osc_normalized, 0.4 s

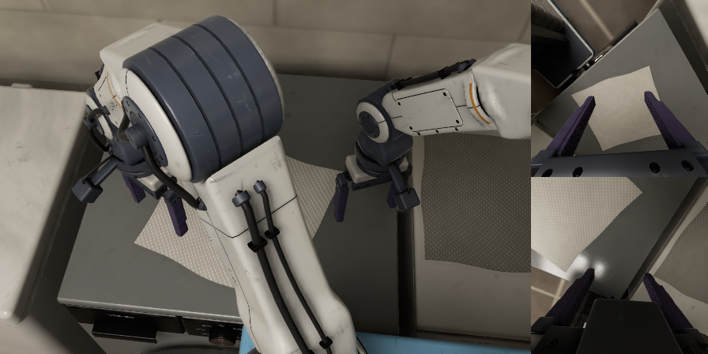R 605 108 999, 0 0 -100, 38 -93 0, 80. L 530 422 1063, -1 0 -100, 55 83 -1, 80. Camera 133 201 1811, 53 8 -84, 11 -99 -2

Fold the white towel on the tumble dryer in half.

[0.064, 0.241, -0.177, -0.007, 0.003, 0.535, -1.00, 0.431, 0.055, -0.321, 0.000, -0.006, -0.806, -1.00]
